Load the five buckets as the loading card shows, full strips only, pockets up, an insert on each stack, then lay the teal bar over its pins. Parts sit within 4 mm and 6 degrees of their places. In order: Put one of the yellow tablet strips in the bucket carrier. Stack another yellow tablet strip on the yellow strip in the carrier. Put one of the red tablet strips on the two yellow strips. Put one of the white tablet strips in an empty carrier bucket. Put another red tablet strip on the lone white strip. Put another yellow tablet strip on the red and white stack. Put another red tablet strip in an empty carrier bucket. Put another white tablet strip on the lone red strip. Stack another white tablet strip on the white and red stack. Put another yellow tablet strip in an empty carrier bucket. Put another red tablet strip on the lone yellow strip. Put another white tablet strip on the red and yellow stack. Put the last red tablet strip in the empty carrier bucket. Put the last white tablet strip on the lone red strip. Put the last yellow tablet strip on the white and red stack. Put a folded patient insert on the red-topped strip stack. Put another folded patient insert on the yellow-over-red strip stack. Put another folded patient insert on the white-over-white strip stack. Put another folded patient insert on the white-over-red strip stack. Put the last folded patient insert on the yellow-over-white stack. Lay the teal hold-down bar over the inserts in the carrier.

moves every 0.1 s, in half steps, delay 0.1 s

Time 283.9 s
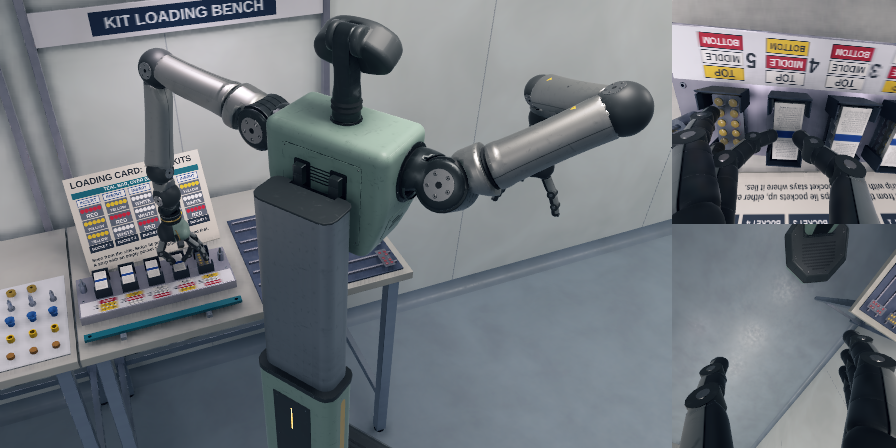C537 R623728576500600500417500556126t500425645i523574647m500574647r477574647e631630507 L384812618500600500407500463016t500519644i523422645m500485645r477422645e389664630

Lt500493497i500494497m500510496r500494497
Lt500501500i500486492m500500499r500484491
L501496498t500506501i500482489m500492502r500482489
L501492498t500507501i500483489m500491502
L501474498i500487490r500489492
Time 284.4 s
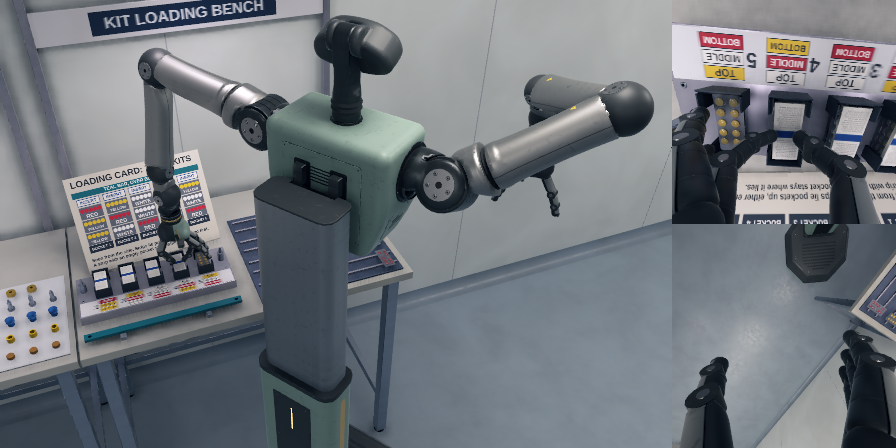C537 R623728576500600500417500556126t500425645i523574647m500574647r477574647e631630507 L384811618500600500407500463022t500521644i523407637m500482646r477407636e389664630

L505456504t500502500i500493494m500498500
L533456524t500502500m500498500r500495496
L559468546
L574482559i500498498
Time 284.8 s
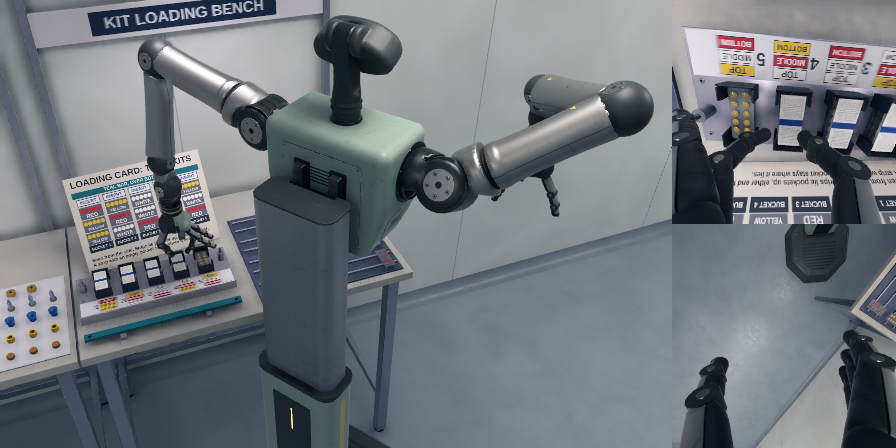C537 R623728576500600500417500556126t500425645i523574647m500574647r477574647e631629507 L389803621500600500407500463031t500525645i523401632m500477647r477398630e391654629

L583492566r500499498
L582498568
L579498565i500497498r500497497
L581498565r500498498
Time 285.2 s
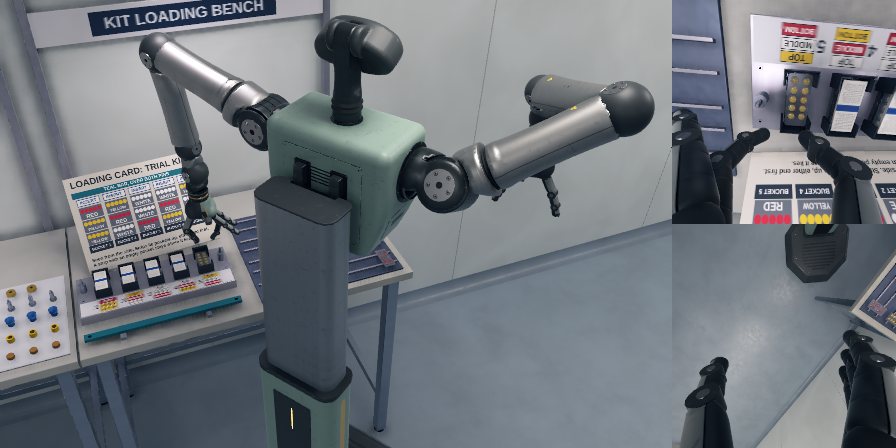C537 R623728577500600500417500556126t500425645i523574647m500574647r477574647e631630507 L407802636500600500407500463033t500526645i523402633m500476647r477401632e391656630

L580498563i500496496
L581502565i500497497
L579504565
L582506568r500497498
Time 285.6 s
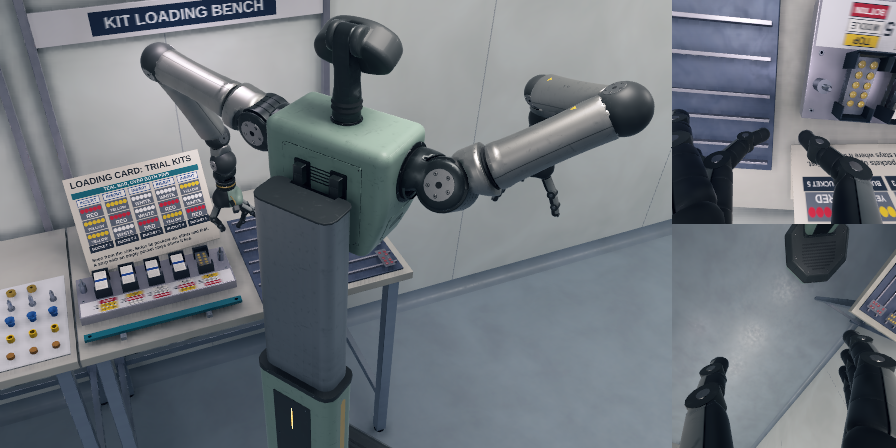C537 R623728576500600500417500556126t500425645i523574647m500574647r477574647e631630507 L425802650500600500407500463033t500526645i523399630m500476647r477402633e391667633

L584508568
L583510566r500496496
L583508566
L583508566
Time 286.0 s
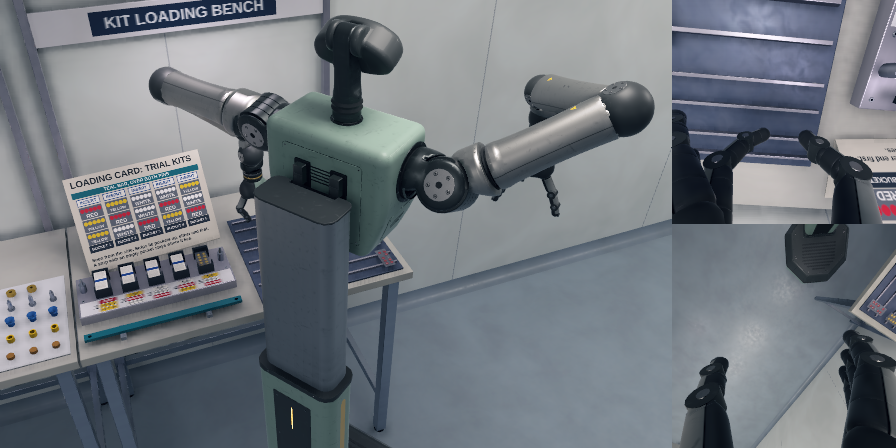C537 R623728576500600500417500556126t500425645i523574647m500574647r477574647e631630506 L444804666500600500407500463033t500526645i523398629m500476647r477399630e394688637

L582508563
L582506561
L582506561e574574540
L582508563e583558545
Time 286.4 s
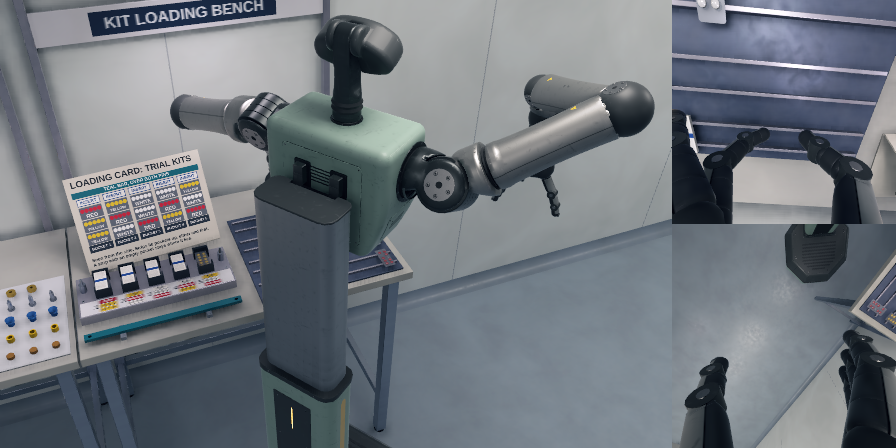C537 R623728576500600500417500556126t500425645i523574647m500574647r477574647e631630506 L462806680500600500407500463033t500526645i523398629m500476647r477398629e408707645

L582508563e589540547
L583510564e596524551
L583512566e604516551
L577514564
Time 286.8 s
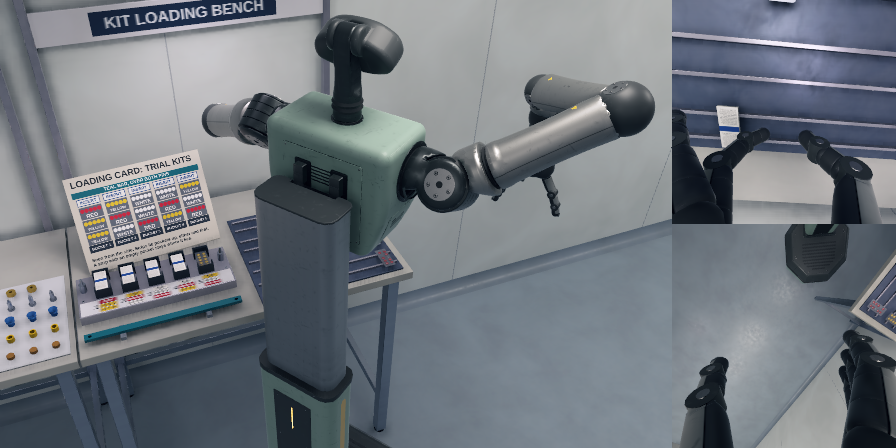C537 R623728576500600500417500556126t500425645i523574647m500574647r477574647e631630506 L481809694500600499407500463033t500526645i523398629m500476647r477397629e428713655

L571516558
L549518539
L525518520
L508510507
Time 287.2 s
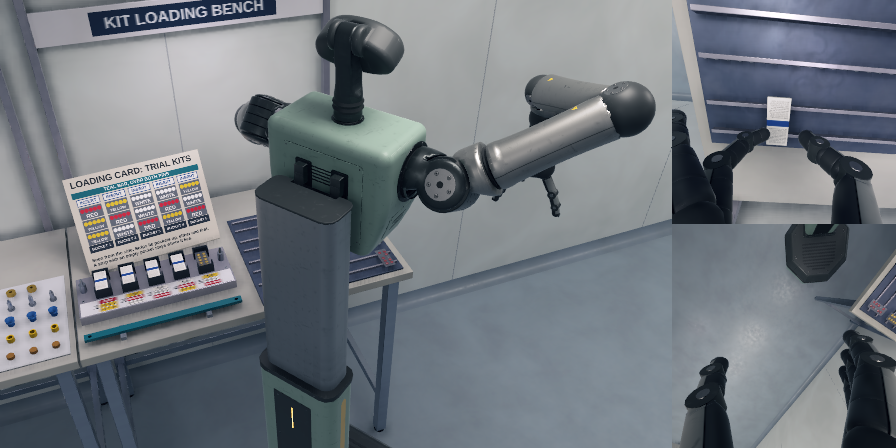C537 R623728577500600500417500556126t500425645i523574647m500574647r477574647e631630506 L494813705500600499407500463033t500526645i523398629m500476647r477397629e445716659

L500502500
hold
hold
hold
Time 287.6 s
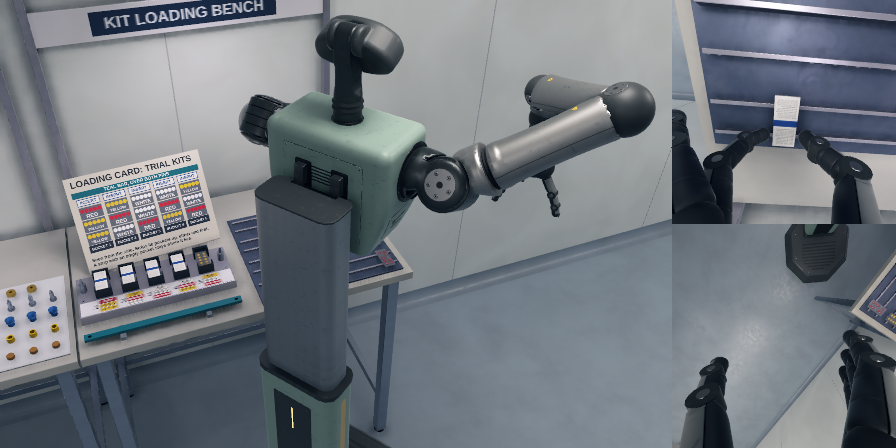C537 R623728576500600500417500556126t500425645i523574647m500574647r477574647e631630506 L495814706500600500407500463033t500526645i523398629m500476647r477397629e445716659

hold
L501514498
L501528498
L501528498
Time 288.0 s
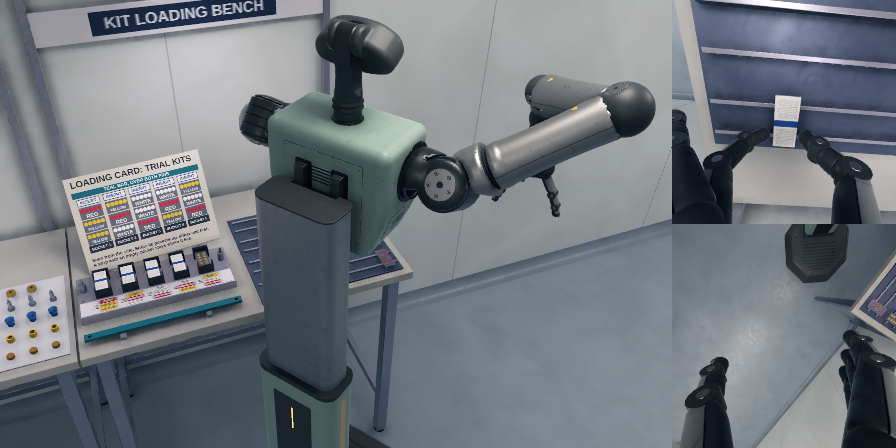C537 R623728576500600500417500556126t500425645i523574647m500574647r477574647e631630506 L495816706500600500407500463033t500526645i523398629m500476647r477397629e447718658

L501522498
L501512498
hold
hold
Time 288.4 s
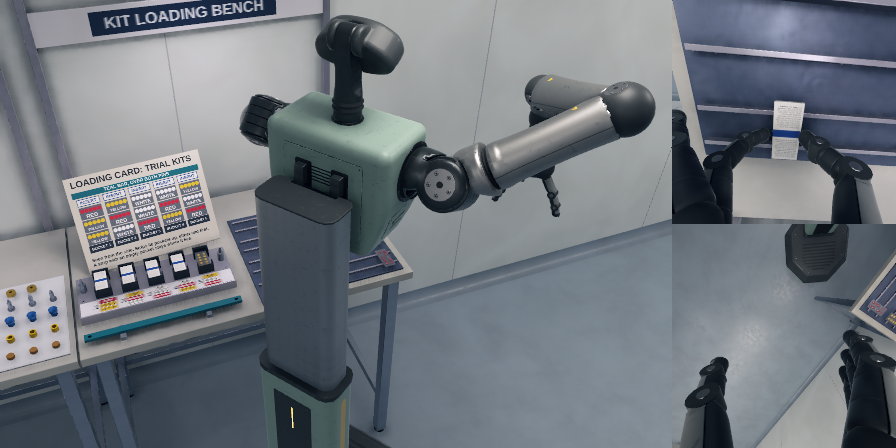C537 R623728576500600500417500556126t500425645i523574647m500574647r477574647e631630506 L495821706500600500407500463033t500526645i523398629m500476647r477397629e448719658

L499498498t500498500m500502500
Lt500495500m500505500
Lm500505500
Lt500495500m500505500
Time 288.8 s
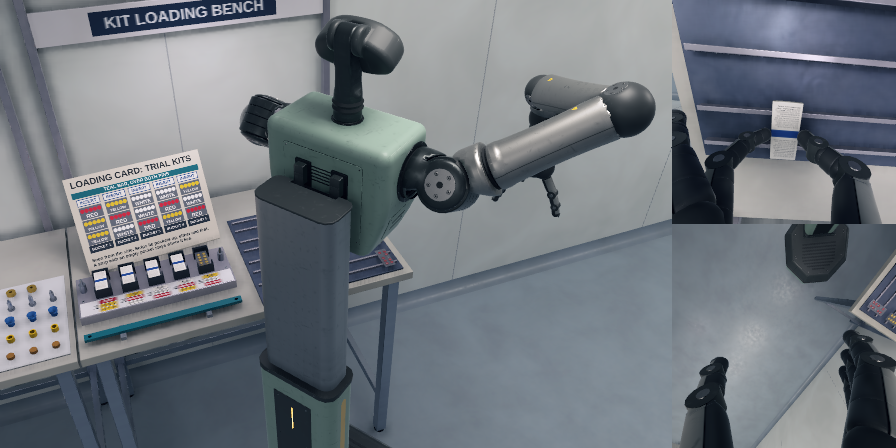C537 R623728576500600500417500556126t500425645i523574647m500574647r477574647e631630506 L495821706500600500407500463027t500523645i523398629m500479647r477397629e448719658

Lt500499500m500502500
Lt500495498i500502502m500509497r500502502
Li500505504r500504503
Lt500494498i500506505m500509497r500505504
Lt500495499i500506505m500507498r500505504
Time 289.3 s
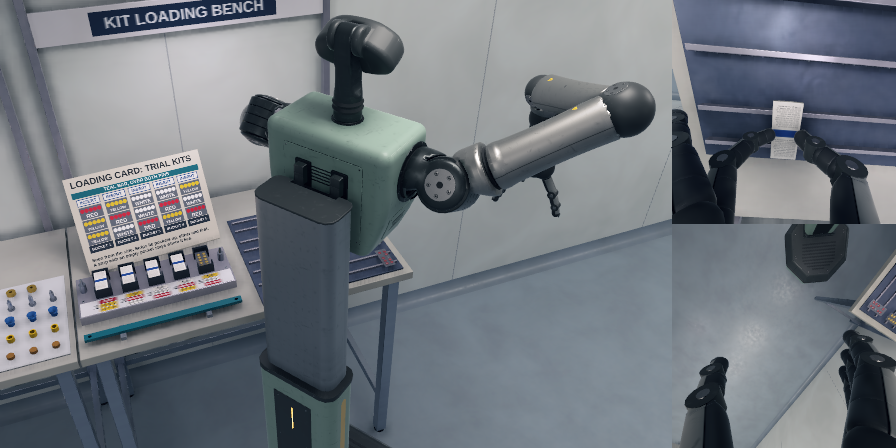C537 R623728576500600500417500556126t500425645i523574647m500574647r477574647e631630506 L495820706500600500407500463017t500519644i523401632m500485645r477400631e448719658

Lt500495499i500506504m500507498r500504503
Lt500495499i500506505m500509497r500505504
L499488498t500494498i500506504m500510496r500505504
L497468497t500493498i500505503m500511496r500505504
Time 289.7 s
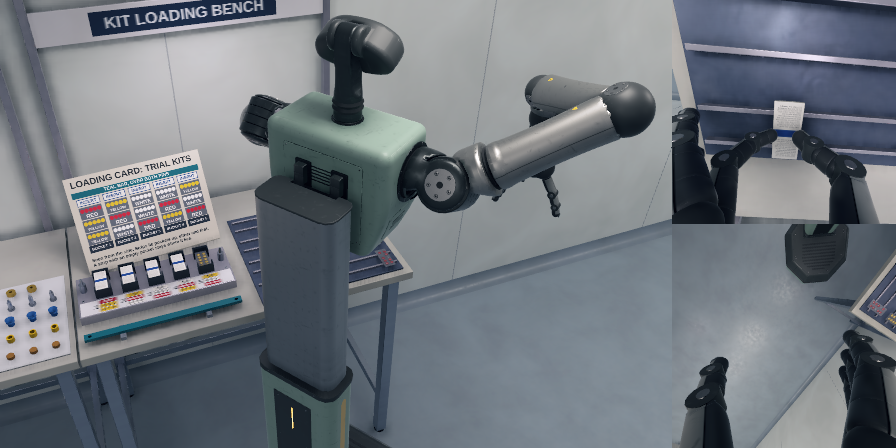C537 R623728576500600500417500556126t500425645i523574647m500574647r477574647e631630506 L495820706500600500407500463016t500519644i523407637m500485645r477405635e448719658

L486448485t500492497i500502501m500512495r500507504
L466438467t500491497i500504502m500513495r500507504
L444448448t500490497i500505503m500515494r500507504e419462493
L428470433t500489496i500506503m500516493r500505503e407458483
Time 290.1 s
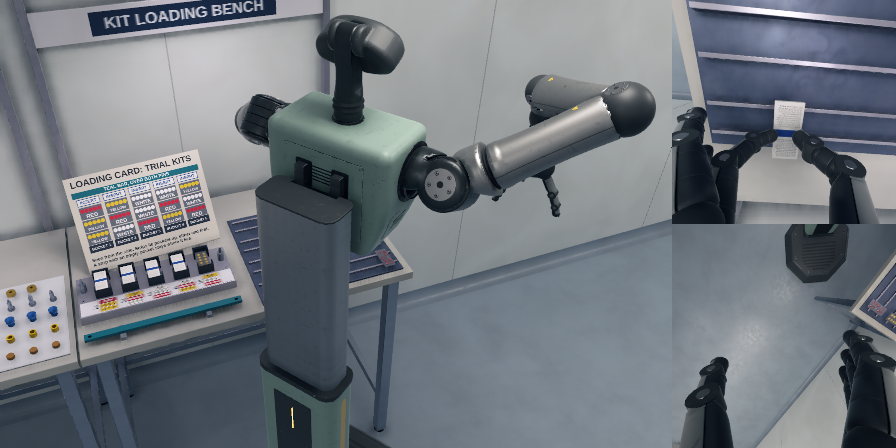C537 R623728577500600500417500556126t500425645i523574647m500574647r477574647e631630506 L490809702500600501407500463016t500519644i523412640m500485645r477413640e433713657

L421488427i500506503m500517493r500506503e409470469
L420492425i500505503r500505503
L422490425i500505502r500505502
L423490428
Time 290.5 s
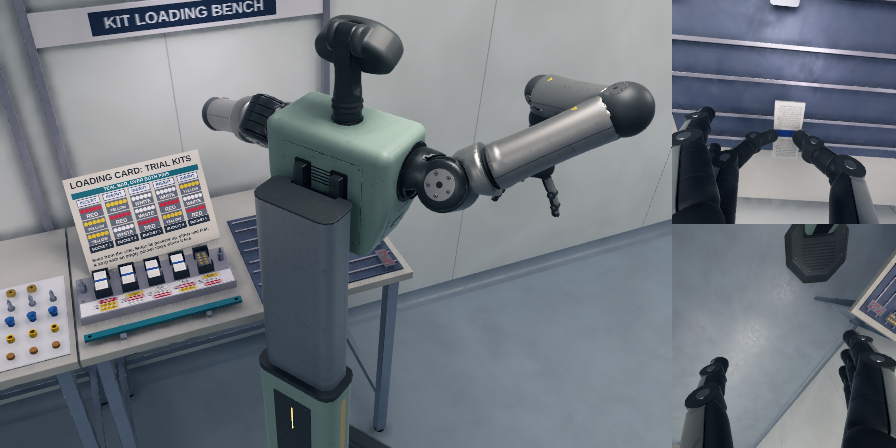C537 R623728576500600500417500556126t500425645i523574647m500574647r477574647e631630506 L473806686500600501407500463016t500519644i523419644m500485646r477419644e413705650

L421492427
L421492427
L421492427
L420492425
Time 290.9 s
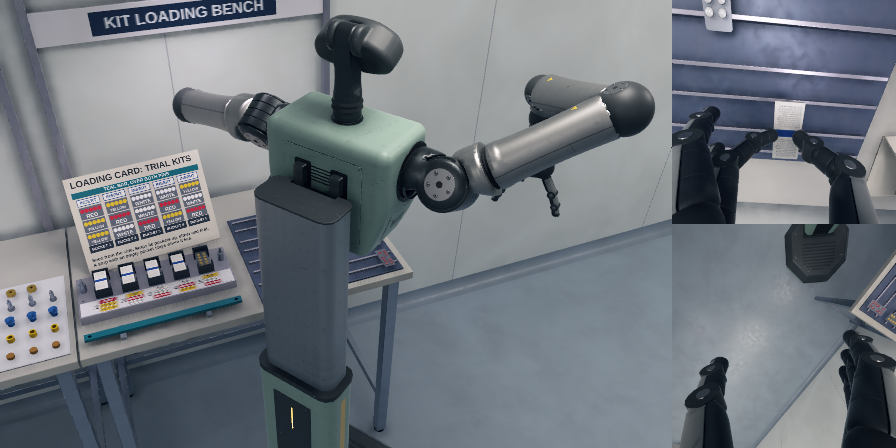C537 R623728576500600500417500556126t500425645i523574647m500574647r477574647e631629506 L456805671500600500407500463016t500519644i523422645m500486646r477422645e398692641

L421492427
L417492426
L420492431
L423492430
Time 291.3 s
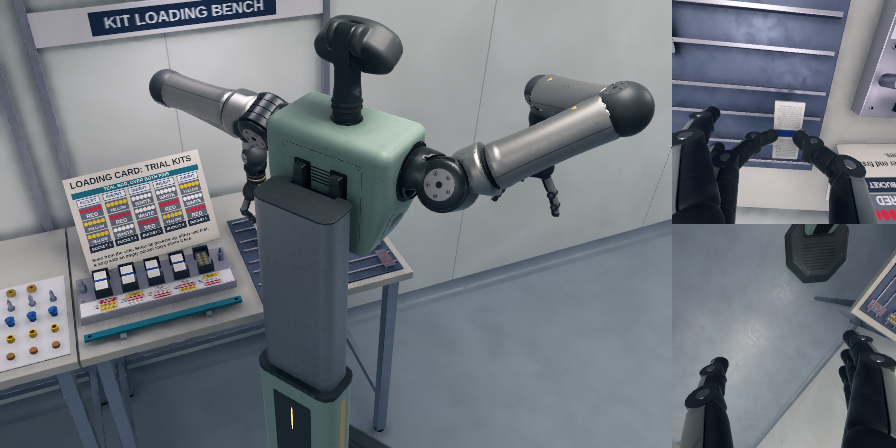C537 R623728576500600500417500556126t500425645i523574647m500574647r477574647e631629506 L437803656500600500407500463016t500519644i523422645m500486646r477422644e390674633

L425492428
L421494427
L421496429
L424496432
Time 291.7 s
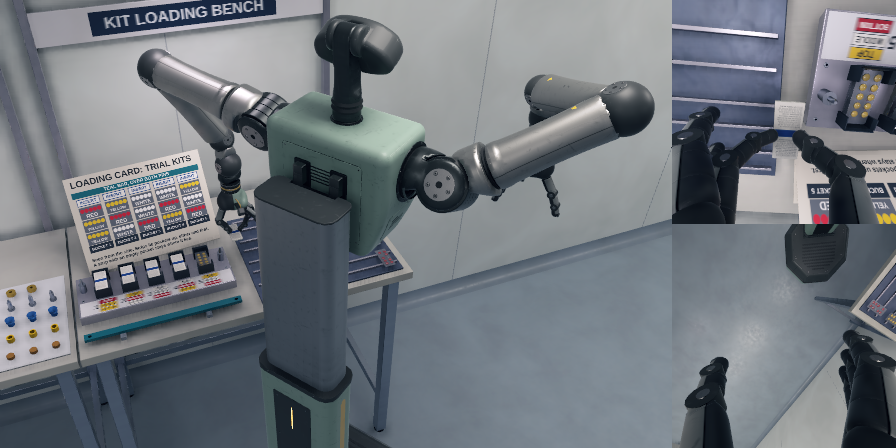C537 R623728576500600500417500556126t500425645i523574647m500574647r477574647e631629507 L420802640500600500407500463016t500519644i523422645m500486646r477422644e389660628

L426502433
L429510436
L446518449
L472526473
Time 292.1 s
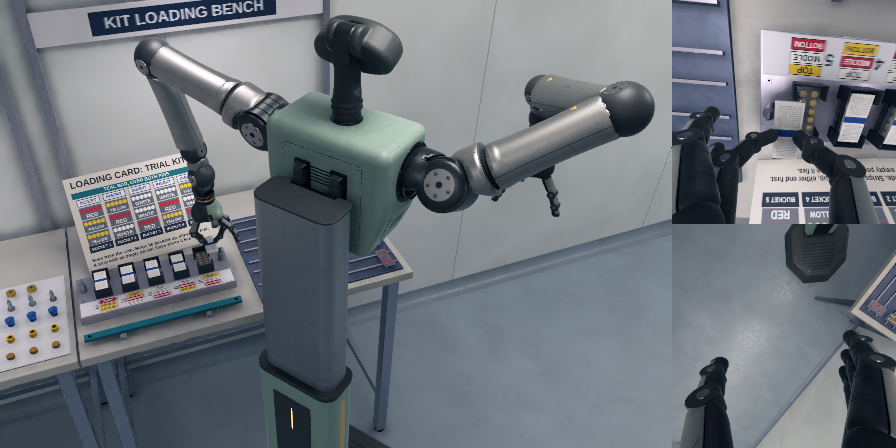C537 R623728576500600500417500556126t500425645i523574647m500574647r477574647e631629507 L404803627500600500407500463016t500519644i523422645m500486646r477422644e389657627

L489524488
hold
L501502498
hold
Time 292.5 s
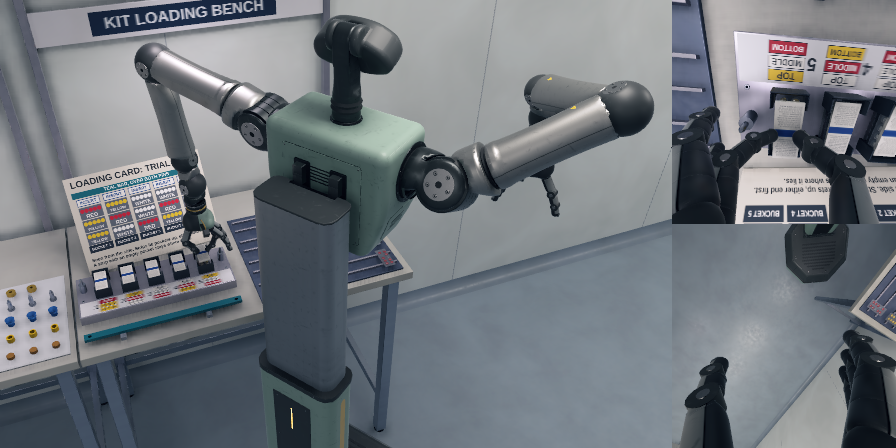C537 R623728577500600500417500556126t500425645i523574647m500574647r477574647e631629507 L401807625500600500407500463016t500519644i523422645m500486646r477422644e389660627

L501498498
L501502498
L501510498
L499516498
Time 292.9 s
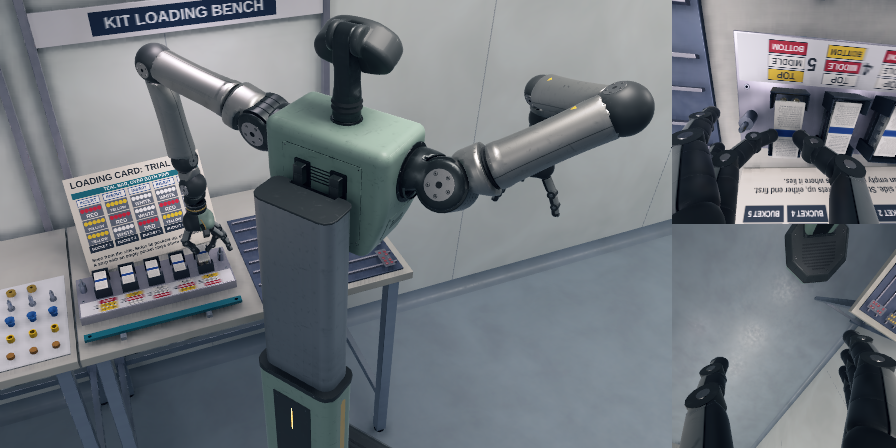C537 R623728576500600500417500556126t500425645i523574647m500574647r477574647e631629507 L402808625500600500407500463016t500519644i523422645m500486646r477422644e388661628

L499516498
L499512498
hold
L501500496
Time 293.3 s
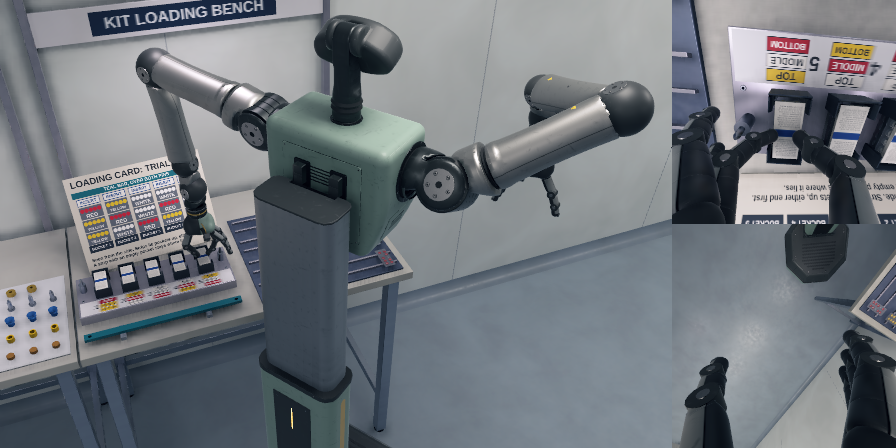C537 R623728577500600500417500556126t500425645i523574647m500574647r477574647e631629507 L401811625500600500407500463016t500519644i523422645m500486646r477422644e388664628

hold
hold
hold
L499498498m500516493
L499496498t500493497i500493497m500510495r500493497
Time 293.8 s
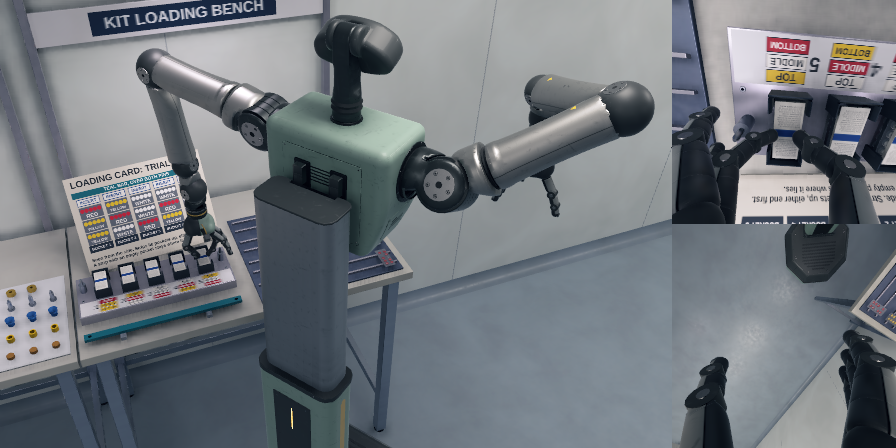C537 R623728576500600500417500556126t500425645i523574647m500574647r477574647e631629507 L401811625500600500407500463016t500519644i523422645m500486646r477422644e388664628

Lt500501499i500484491m500499499r500482490
L501492498t500506501i500480488m500492501r500482489
L501478498t500507501i500484489m500490502r500487491
L500462494t500506501i500489492r500490492
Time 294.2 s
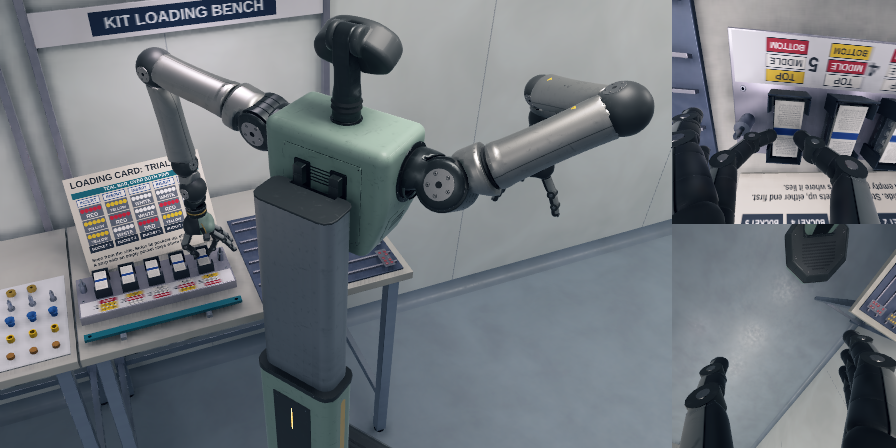C537 R623728576500600500417500556126t500425645i523574647m500574647r477574647e631629507 L401809625500600500407500463025t500523645i523403634m500480646r477405635e388662628

L491450474t500503500m500496500e502452480
L483446451t500501500m500499500
L474458432
L468474418r500499499
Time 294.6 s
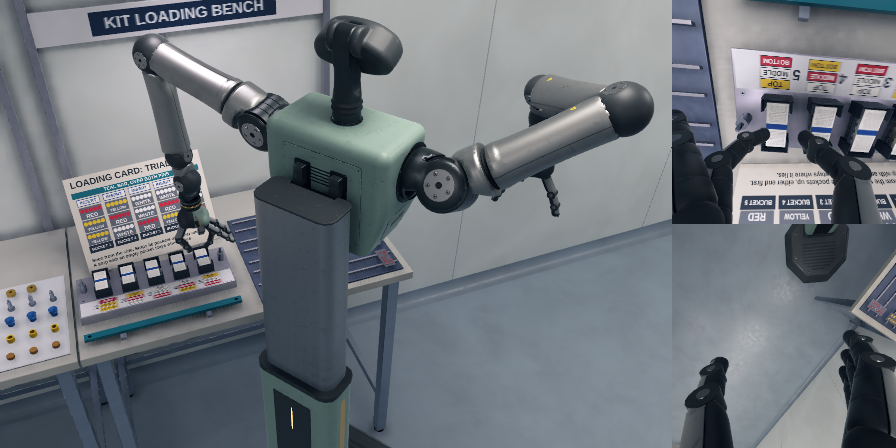C537 R623728576500600500417500556126t500425645i523574647m500574647r477574647e631630507 L398799616500600500407500463032t500525645i523397629m500476647r477398630e389651624

L467484411
L468488409
L468490409
L468488409
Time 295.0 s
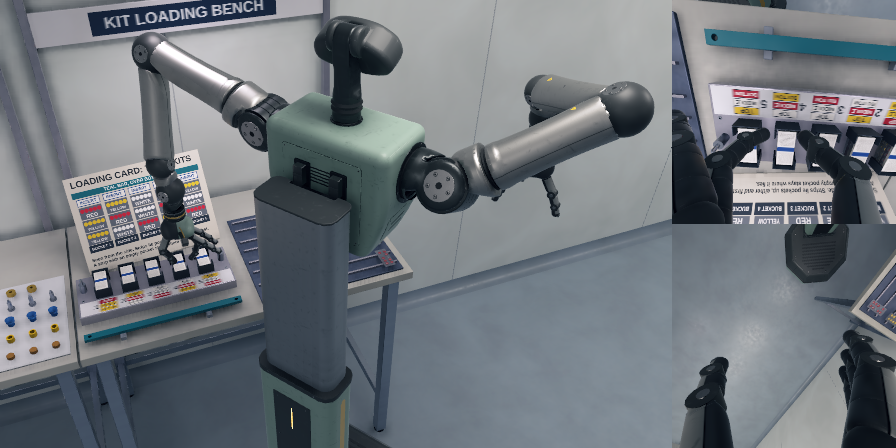C537 R623728576500600500417500556126t500425645i523574647m500574647r477574647e631630507 L390796596500600500407500463032t500525645i523397629m500476647r477398629e389653624

L470488416
L472490423e494548513
L481494444e499550518
L487496465e501538517
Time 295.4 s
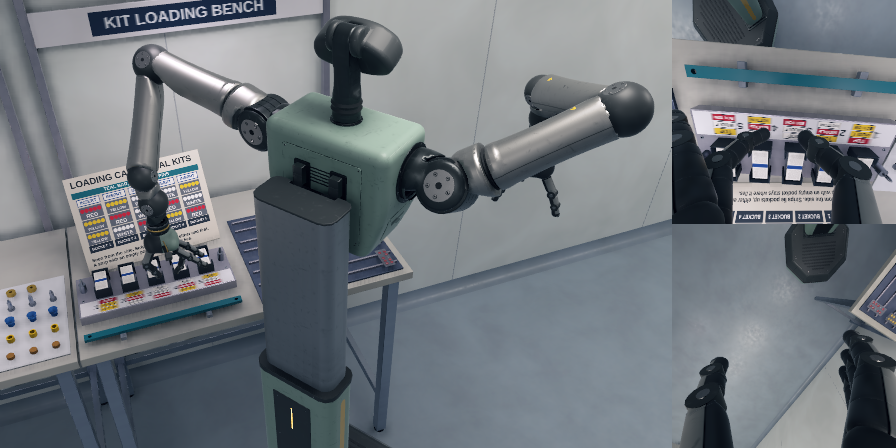C537 R623728576500600500417500556126t500425645i523574647m500574647r477574647e631630507 L384794581500600500407500463032t500525645i523397629m500476647r477398629e388663627

L495498482e500522506
L500500494
hold
hold
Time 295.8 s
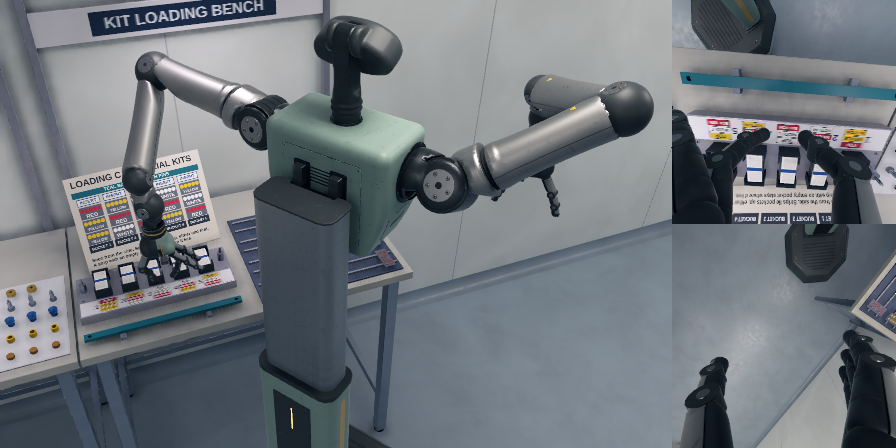C537 R623728576500600500417500556126t500425645i523574647m500574647r477574647e631630507 L384794579500600500407500463032t500525645i523397629m500476647r477398629e388666628

hold
Lt500507503i500504503m500493502r500504504
Lt500524505i500512509m500480504r500512510
Lt500540503i500521514m500461502r500522515
Lt500540499i500523513m500459498r500524514
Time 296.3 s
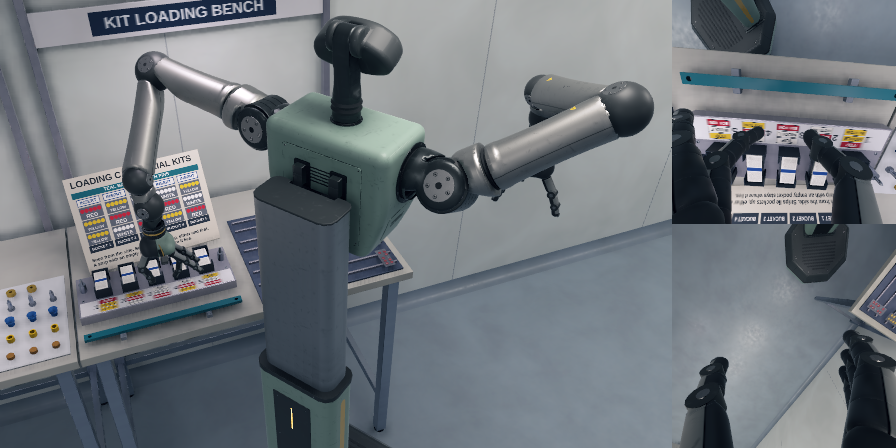C537 R623728576500600500417500556126t500425645i523574647m500574647r477574647e631630507 L384794579500600500407500463070t500544650i523408638m500457651r477408638e388666628

Lt500533495i500518509m500473496r500518509
Lt500518495m500484496
hold
Lt500504498
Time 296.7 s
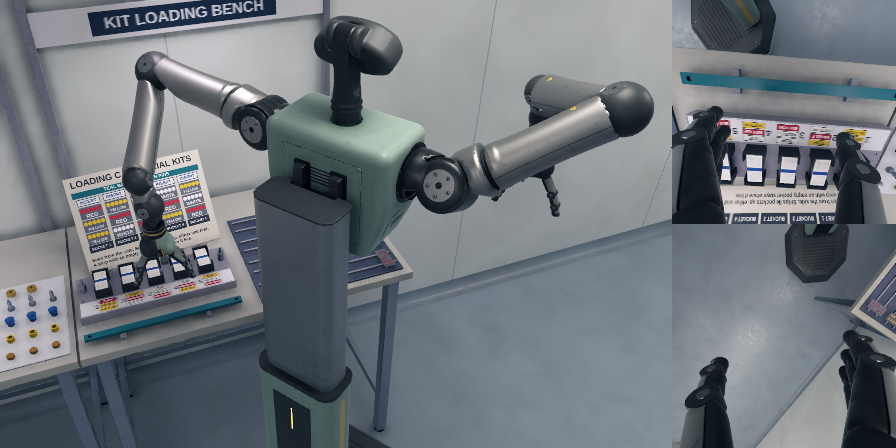C537 R623728576500600500417500556126t500425645i523574647m500574647r477574647e631630507 L384794579500600500407500463126t500573646i523426646m500427647r477425646e388666628

L499500498500504500500t500501499i500503500m500502500r500502500
L497504495500516500500t500497499i500506500m500506500r500506500
L496508491500528500500t500493500i500508500m500509500r500508500e502522509
L497508489500536500500t500490500i500509500m500510500r500510500e502524509
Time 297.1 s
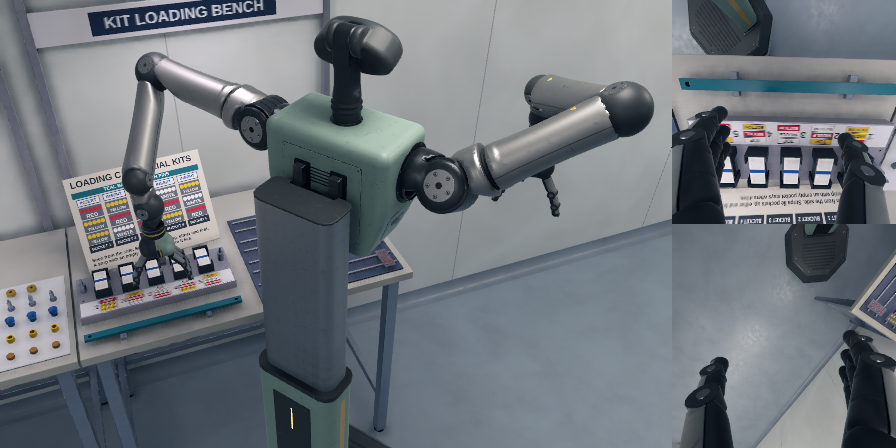C537 R623728576500600500417500556126t500425645i523574647m500574647r477574647e631630507 L383795578500600500403500474121t500571645i523432647m500433647r477432647e388668629

L497508489500536500500t500490500i500510500m500510500r500510500e497518497
L499508489500536500500t500491500i500511500m500510500r500511500
L499508489500536500500t500493500i500511500m500511500r500511500
L497508489500536500500t500494500i500511500m500511500r500511500
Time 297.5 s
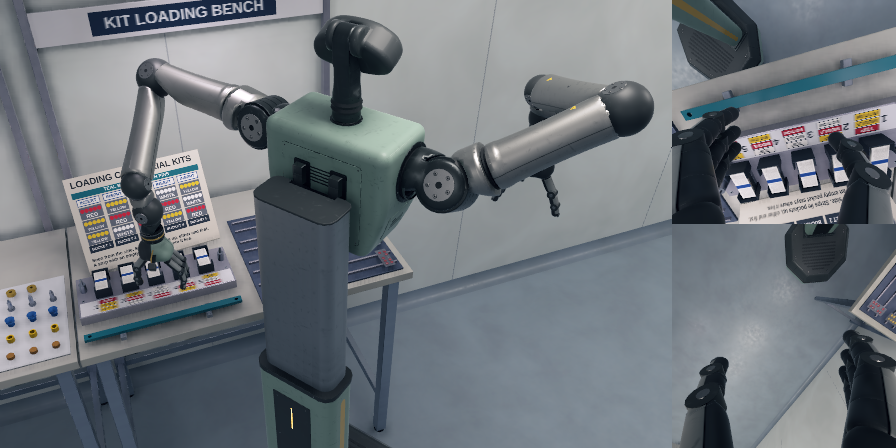C537 R623728576500600500417500556126t500425645i523574647m500574647r477574647e631629507 L383797576500600499400500502097t500560646i523445647m500445647r477445647e387671628

L497508489502536501500t500494499i500511500m500511500r500511500
L498508487500536500500t500493499i500512500m500511500r500511500
L497508489500536500500t500492499i500512500m500511500r500512500
L497508489500536500500t500491500i500512500m500511500r500512500
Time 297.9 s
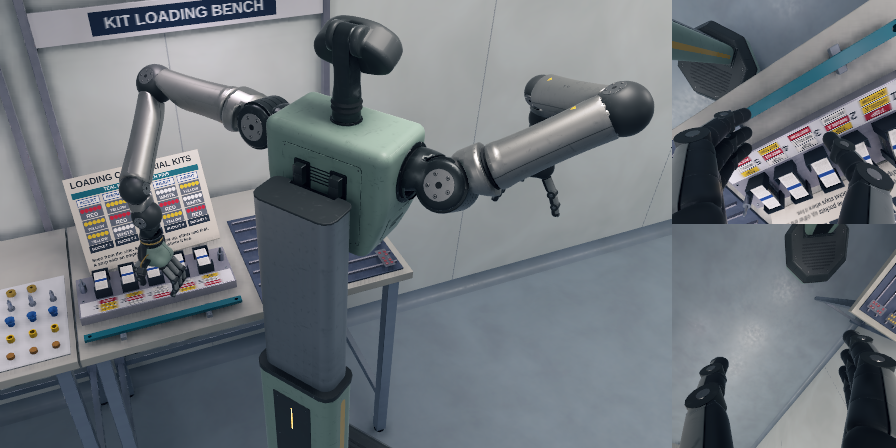C537 R623728576500600500417500556126t500425645i523574647m500574647r477574647e631629507 L382799575500600500405500530077t500553645i523459647m500459647r477458647e387675628

L497508489500536500500t500490500i500512500m500512500r500512500
L499508489500536500500t500489500i500506500m500510500r500510500
L499508489500536500500t500490500i500505500m500505500r500505500
L497508489500538500500t500490500i500504500m500504500r500504500
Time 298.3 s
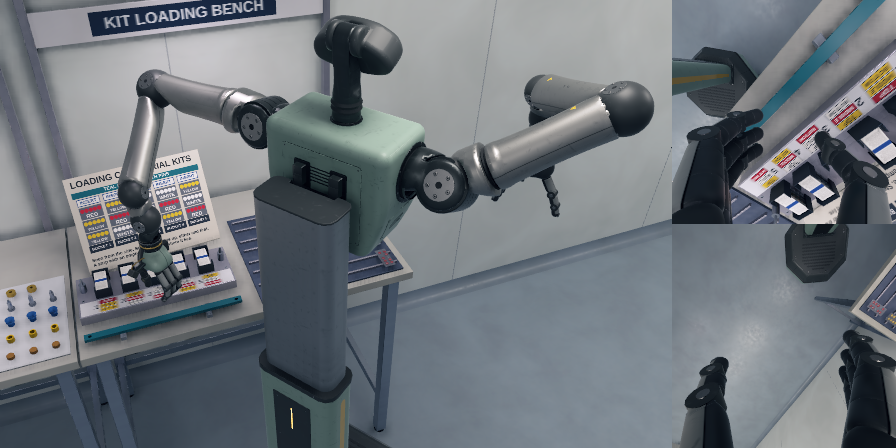C537 R623728576500600500417500556126t500425645i523574647m500574647r477574647e631629507 L382801573500600499417500555055t500542645i523468647m500470647r477470647e386678627

L496508491500538500500t500490500
L498508491502534501500t500499500i500501500
L499510489502534501500t500495499i500504499m500504499r500504499
L495510488500536500500t500498500i500501500m500500499r500501500
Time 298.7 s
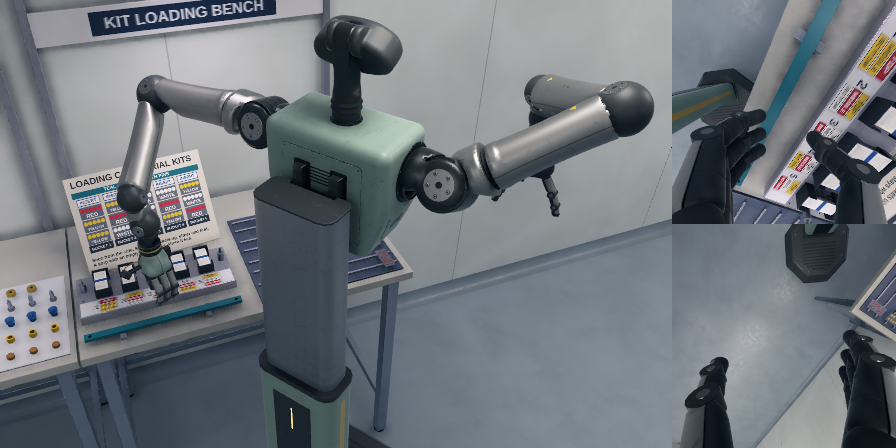C537 R623728576500600500417500556126t500425645i523574647m500574647r477574647e631630507 L381803571500600500435500576046t500536645i523472647m500473647r477472647e386682626

L497510489500536500500t500495500m500499500
L499508489500536500500t500499500m500499500r500499500
L497510489500534500500t500494499i500503500m500502500r500502500
L496518486500522500500t500499500i500499500m500499500r500499500
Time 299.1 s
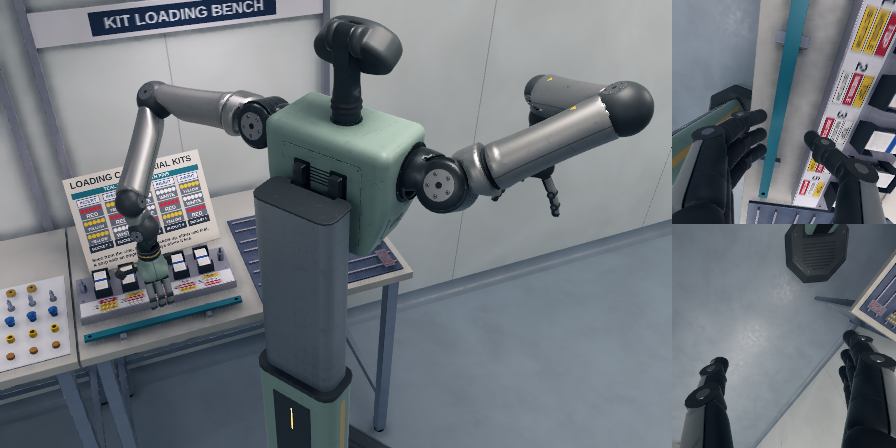C537 R623728576500600500417500556126t500425645i523574647m500574647r477574647e631629507 L380805569500600500459500591042t500532645i523473647m500473646r477473647e386686625

L494526486500510500500t500498500i500501500m500501500r500501500
L495532488500504500500i500499500m500499500r500499500
L496530493i500499500r500499500
L499518496
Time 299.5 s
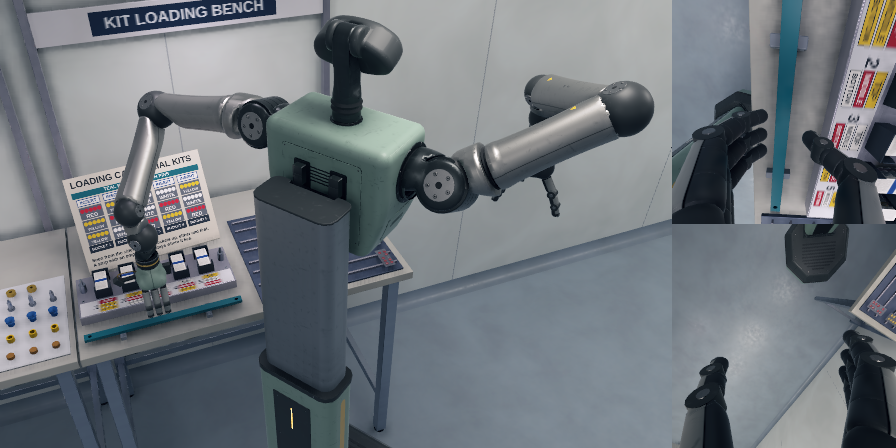C537 R623728576500600500417500556126t500425645i523574647m500574647r477574647e631630507 L379812567500600500463500593040t500530645i523473647m500473646r477473647e386692623

L501506498
hold
hold
hold
L501512496
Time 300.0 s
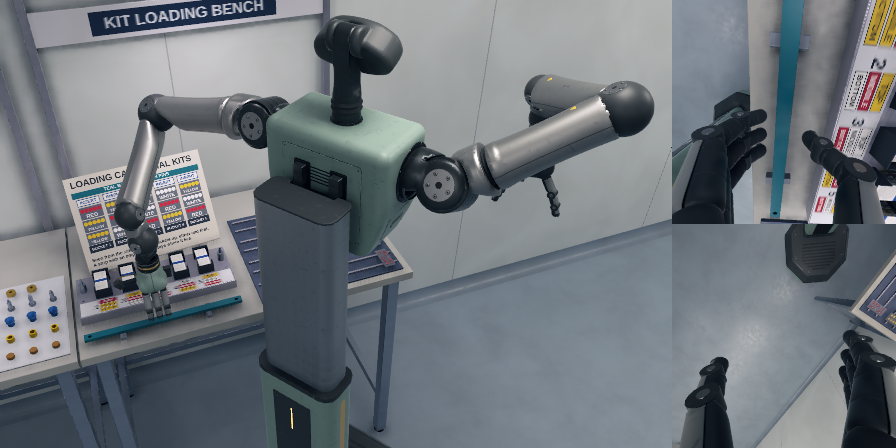C537 R623728576500600500417500556126t500425645i523574647m500574647r477574647e631629507 L379813567500600500463500593040t500530645i523472647m500472646r477472647e386693623

L501524496
L504534495
L502534494
L501530496
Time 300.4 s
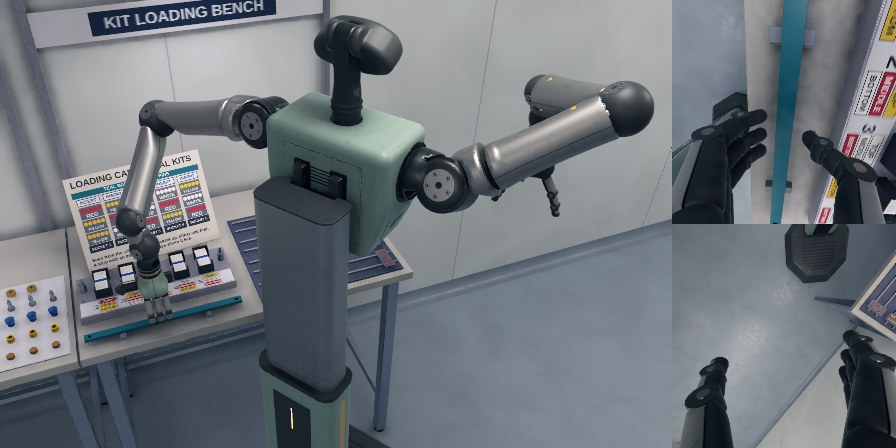C537 R623728576500600500417500556126t500425645i523574647m500574647r477574647e631630507 L380819566500600500463500593040t500530645i523472647m500472646r477472647e386698622

L501520498
L501512498
hold
hold
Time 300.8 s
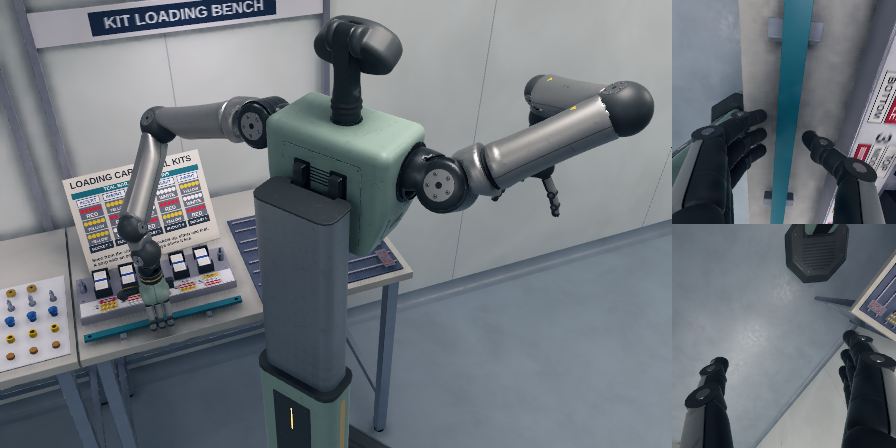C537 R623728576500600500417500556126t500425645i523574647m500574647r477574647e631629507 L380822566500600500463500593040t500530645i523472647m500472646r477472647e387700621

Lt500499500i500502500m500501500r500502500
Lt500495500i500505500m500505500r500505500
Li500505500
Li500505500m500505500r500505500
Lt500496500i500505500m500505500r500505500
Lt500496500i500505500m500505500r500505500
